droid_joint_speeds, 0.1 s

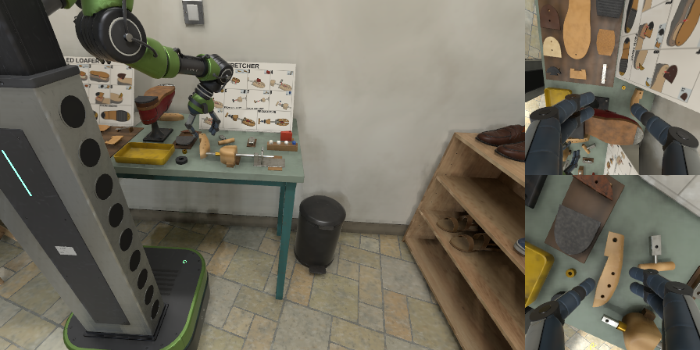R joints 30 -20 97 24 -107 24, 278 -264 871, 16 6 -99, 55 -83 4, 47, tips 0 -32 146, 12 31 147, -12 31 146. L joints -20 -8 125 -13 -79 -161, 439 118 1093, 0 0 -100, 100 2 0, 50, tips 0 34 145, 12 -33 147, -12 -33 147. Torso joints 833. Base. Camera -580 -518 1265, 83 3 -56, 5 -100 2

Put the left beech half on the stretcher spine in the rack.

[-0.05, 0.04, -0.08, 0.25, 0.16, 0.74, 0.63, 0.000, 0.000, 0.000, 0.000, 0.000, 0.000, 0.000, 0.000, 0.000, 0.00, 0.00, 0.00, 0.00, 0.00, 0.00, 0.60, 0.000, 0.000, 0.000, 0.000, 0.000, 0.000, 0.000, 0.000, 0.000, 0.000, 0.000, 0.000, 0.00]
